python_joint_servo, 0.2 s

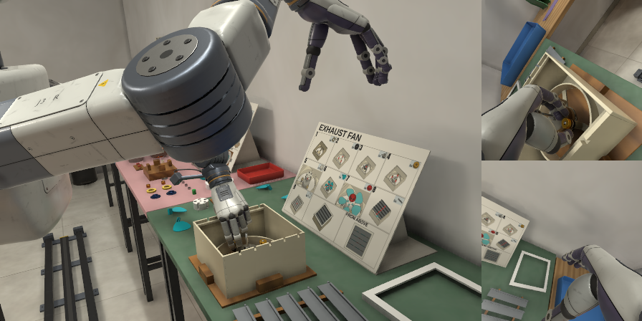R joints 100 29 -66 87 -114 98 -129, 622 -123 1261, 0 0 -100, 100 0 0, 96, tips 15 -12 123, 21 106 124, 4 106 125, -13 107 122, -28 104 102. L joints 58 58 -83 112 84 -42 -44, 457 153 863, 18 1 -98, -5 100 0, 22, tips 15 -28 124, 24 -65 125, 7 -66 125, -10 -40 66, -22 -40 59. Torso joints 731. Base. Camera 353 -762 1346, 14 95 -29, 98 -17 -8
right.servo_j([1.750, 0.503, -1.144, 1.510, -1.990, 1.719, -2.254])
right.gripper.move(0.096)
right.move_thumb(0.015, -0.012, 0.123)
right.move_index(0.021, 0.106, 0.124)
right.move_middle(0.004, 0.106, 0.125)
right.move_ring(-0.013, 0.107, 0.122)
right.move_little(-0.028, 0.104, 0.102)
left.servo_j([1.020, 1.010, -1.446, 1.954, 1.461, -0.739, -0.771])
left.gripper.move(0.022)
left.move_thumb(0.015, -0.028, 0.124)
left.move_index(0.024, -0.065, 0.125)
left.move_middle(0.007, -0.066, 0.125)
left.move_ring(-0.010, -0.040, 0.066)
left.move_little(-0.022, -0.040, 0.059)
torso.move(0.731)
base.move(0.000, 0.000, 0.000)

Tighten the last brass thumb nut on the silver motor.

right.servo_j([1.750, 0.503, -1.145, 1.511, -1.991, 1.718, -2.253])
left.servo_j([0.903, 1.042, -1.361, 2.045, 1.147, -0.682, -0.376])
left.move_little(-0.021, -0.039, 0.060)
